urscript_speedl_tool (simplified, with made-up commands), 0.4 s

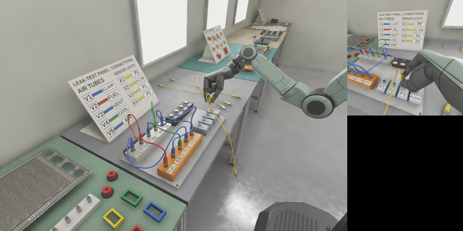R 162 428 798, -25 80 -54, -85 8 52, 0, tips 17 41 148, 22 66 151, 8 54 75, -13 51 67. Base. Camera 1410, -1 55 84, 100 2 0

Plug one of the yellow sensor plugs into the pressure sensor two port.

speedl(in_tool([0.051, 0.005, 0.110, -0.04, 0.10, -0.04]), a=5)
rq_move(255)
set_thumb([0.000, 0.000, 0.000])
set_index([0.000, 0.000, 0.000])
set_middle([0.000, 0.000, 0.000])
set_ring([0.000, 0.000, 0.000])
set_base([0.000, 0.000, 0.000])
